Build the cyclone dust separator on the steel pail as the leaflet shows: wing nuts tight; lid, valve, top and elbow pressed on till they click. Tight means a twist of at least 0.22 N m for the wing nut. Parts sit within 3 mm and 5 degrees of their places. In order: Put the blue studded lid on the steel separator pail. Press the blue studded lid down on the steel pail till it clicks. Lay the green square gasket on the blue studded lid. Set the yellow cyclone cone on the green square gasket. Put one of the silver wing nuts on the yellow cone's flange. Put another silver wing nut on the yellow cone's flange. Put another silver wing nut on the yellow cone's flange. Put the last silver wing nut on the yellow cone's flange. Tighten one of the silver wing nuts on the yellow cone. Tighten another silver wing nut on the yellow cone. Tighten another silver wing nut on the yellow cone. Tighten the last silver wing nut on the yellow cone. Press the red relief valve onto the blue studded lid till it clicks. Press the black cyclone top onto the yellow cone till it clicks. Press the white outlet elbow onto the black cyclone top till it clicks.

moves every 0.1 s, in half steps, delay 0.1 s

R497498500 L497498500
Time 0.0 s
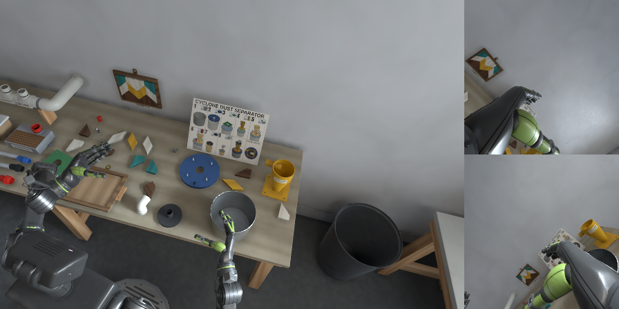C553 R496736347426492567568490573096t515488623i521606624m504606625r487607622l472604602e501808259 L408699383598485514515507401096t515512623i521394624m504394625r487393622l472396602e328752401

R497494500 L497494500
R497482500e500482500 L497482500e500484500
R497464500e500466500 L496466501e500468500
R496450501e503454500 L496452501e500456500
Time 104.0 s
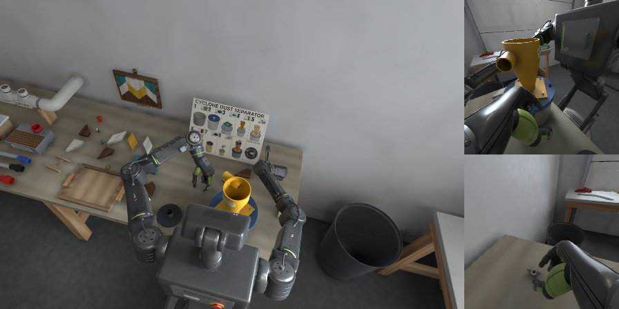C553 R583819464512582556598500480014t515526624i515567625m506544574r490540566l478539559e581772371 L483779408477582447414509551022t515479624i515427625m506457574r490460566l479460559e416751402

R514532499
R506522498
R500510497
hold
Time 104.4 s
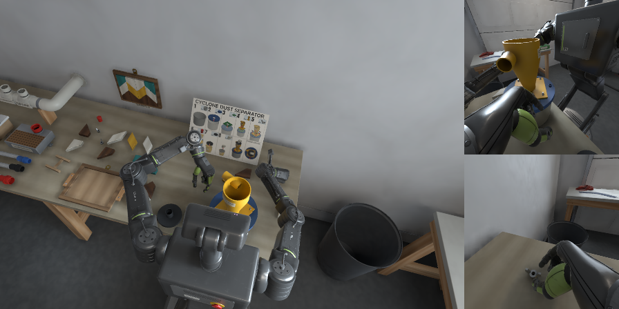C553 R587826465511582556598500480014t515526624i515567625m506544574r490540566l478539559e579775371 L483779408477582447414509551022t515479624i515427625m506457574r490460566l479460559e416751402

hold
Rt500506500i500495500
hold
Rt500505500i500495500
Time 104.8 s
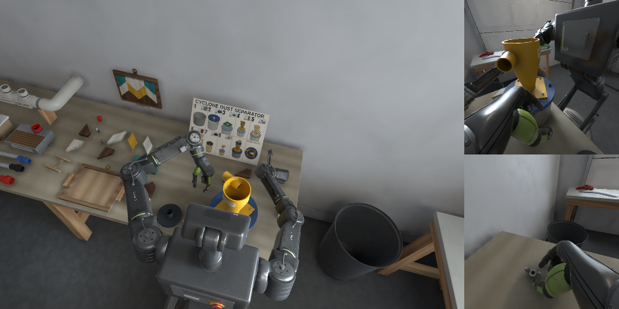C553 R587826465511582556598500480010t515529625i515564625m506544574r490540566l478539559e579775371 L483779408477582447414509551022t515479624i515427625m506457574r490460566l479460559e416751402

Rt500505500i501495500
Rt500504500i501495500
Rt500505500i501495500
Rt500505500i500495500
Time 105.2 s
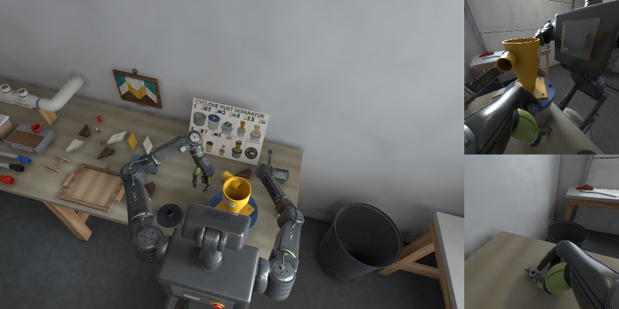C553 R587826465511582556598500480001t515535625i516558626m506544574r490540566l478539559e579775371 L483779408477582447414509551022t515479624i515427625m506457574r490460566l479460559e416751402

Rt500505500i500495500
Rt500505500i501495500
Rt500504498i501495498
Rt501512495i502487494m500500497r500501498l501500498
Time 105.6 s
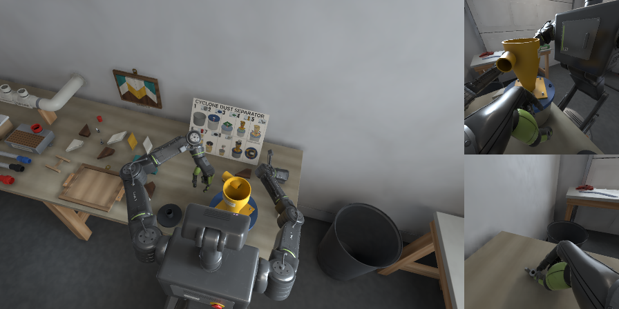C553 R587826465511582556598500480000t515539625i516555626m506544574r490540566l478539559e579775371 L483779408477582447414509551022t515479624i515427625m506457574r490460566l479460559e416751402

Rt502520492i503481491r500500497
Rt503521491i504480491m500500497r500500497l501500497
Rm500500497r500500497
Rm500500497r500500497l501500498
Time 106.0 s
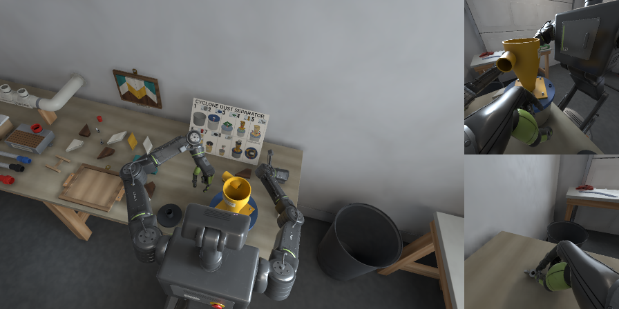C553 R587826465511582556598500480000t515541624i517553625m506544571r490540563l479539557e579775371 L483779408477582447414509551022t515479624i515427625m506457574r490460566l479460559e416751402

Rm500500497r500500497l500500498
Rm500500497r500500497l500500498
hold
Rt504519492m500500497r500501498l500501498
hold
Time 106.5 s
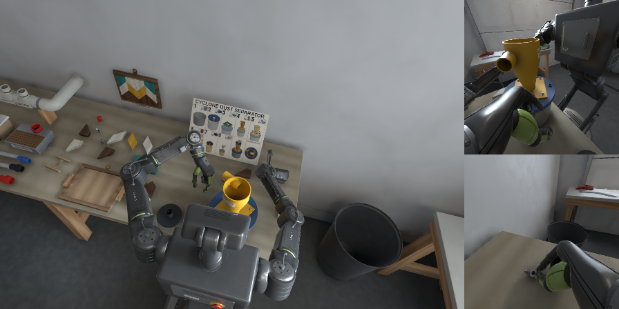C553 R587826465511582556598500480000t514541624i516553625m506544566r490540559l479539553e579775371 L483779408477582447414509551022t515479624i515427625m506457574r490460566l479460559e416751402

Rm500500497r500501498
R502488496
R502470496m500501498r499501499l500501499
R514452489500498500500
R533438474500494500500e564480478
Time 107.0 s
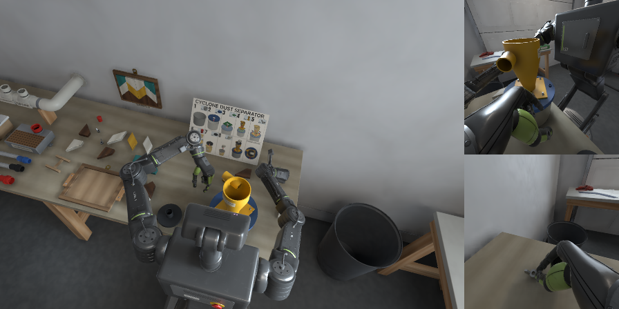C553 R587824465511582556598500480000t514541624i516553625m506544563r490541557l479540552e580774371 L483779408477582447414509551022t515479624i515427625m506457574r490460566l479460559e416751402

R553434458503492500500r500502499l500501499e590478459
R566440445501488502500
R574446439501486502500
R577446439501486502500
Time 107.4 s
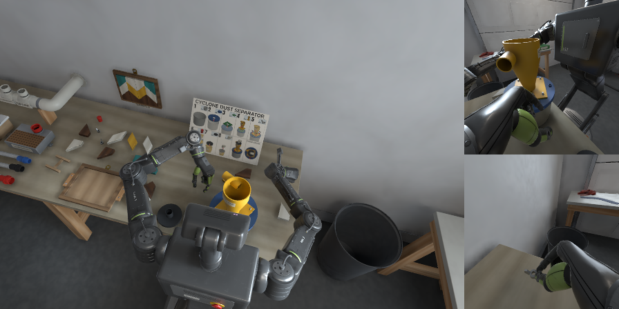C553 R597811457508582557599500486000t514541624i516553625m506545563r490543556l478542551e598770362 L483779408477582447414509551022t515479624i515427625m506457574r490460566l479460559e416751402

R577446439501488502500
R575446441500488500500e571466426
R574446439500486500500
R574444439501486502500
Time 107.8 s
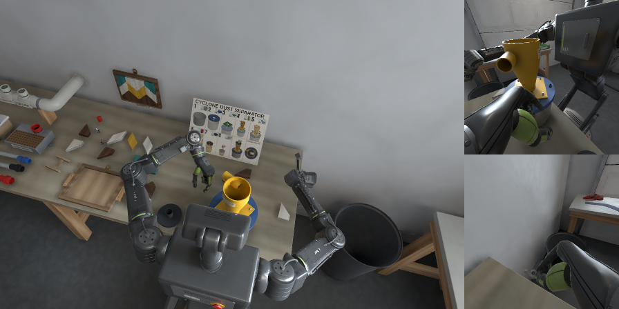C553 R613800444502581558600501495000t514541624i516553625m506545563r490543556l478542551e615765346 L483779408477582447414509551022t515479624i515427625m506457574r490460566l479460559e416751402

R574446439501486502500
R575446441500486500500
R573446440500488500500
R573444440501488502500
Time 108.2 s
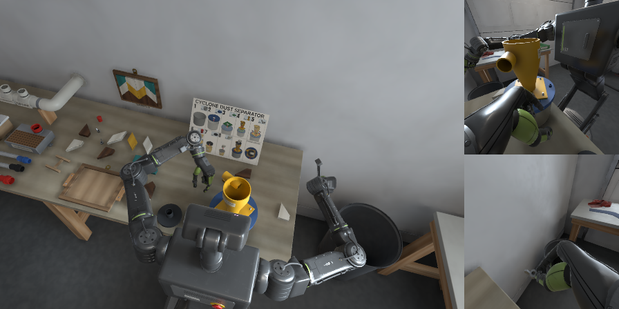C553 R629789432495581558600502506000t514541624i516553625m506545563r490543556l478542551e626758328 L483779408477582447414509551022t515479624i515427625m506457574r490460566l479460559e416751402

R573444440503486500500e522454421 L499498498
R573446440503486500500t505519492e516456426 L499498498
R571448442501488502500
R565452446500490500500
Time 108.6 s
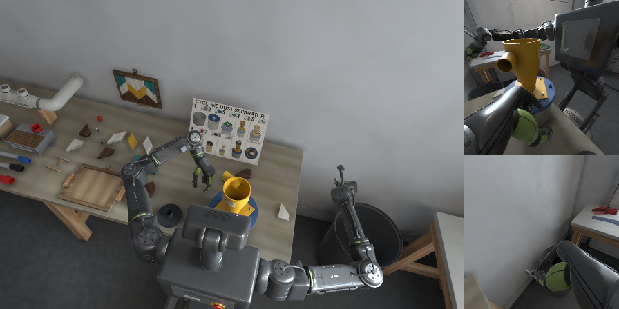C553 R645779419489581558599503515000t515541624i516553625m506545563r490543556l478542551e631749311 L483779408477582447414509551022t515479624i515427625m506457574r490460566l479460559e416751402

R549460459502492499500
R532470472502494499500
R518482484500496500500
R507492492
